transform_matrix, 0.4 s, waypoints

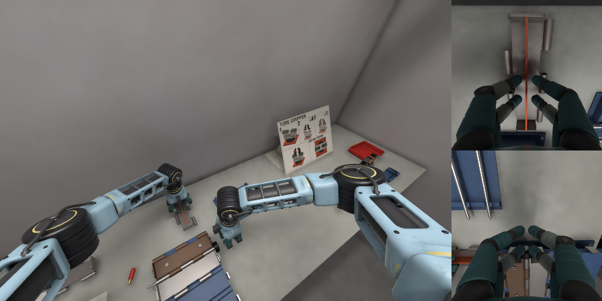R 369 -62 97, 0 0 -100, -94 -34 0, 4, tips 19 -10 131, 19 10 131, -19 10 131, -19 -10 131. L 552 123 36, 0 0 -100, 34 -94 0, 14, tips 19 15 131, 19 -15 131, -19 -16 131, -19 16 131. Base. Camera 138 -14 710, 74 -12 -66, -16 -99 0
right matrix: 0.340 -0.941 0.000 0.369 -0.941 -0.340 -0.001 -0.062 0.001 0.000 -1.000 0.097; gripper: 0.004; thumb: 0.019 -0.010 0.131; index: 0.019 0.010 0.131; middle: -0.019 0.010 0.131; ring: -0.019 -0.010 0.131
left matrix: 0.942 0.336 -0.004 0.552 0.336 -0.942 -0.002 0.123 -0.004 0.000 -1.000 0.036; gripper: 0.014; thumb: 0.019 0.015 0.131; index: 0.019 -0.015 0.131; middle: -0.019 -0.016 0.131; ring: -0.019 0.016 0.131
base: 0.000 0.000 0.000

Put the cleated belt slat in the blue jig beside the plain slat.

right gripper: 0.005; index: 0.019 0.011 0.132; middle: -0.019 0.011 0.131; ring: -0.019 -0.010 0.132
left matrix: 0.942 0.335 0.000 0.552 0.335 -0.942 -0.001 0.123 -0.001 0.001 -1.000 0.027; gripper: 0.001; thumb: 0.019 0.008 0.131; index: 0.019 -0.008 0.131; middle: -0.019 -0.009 0.131; ring: -0.019 0.009 0.131
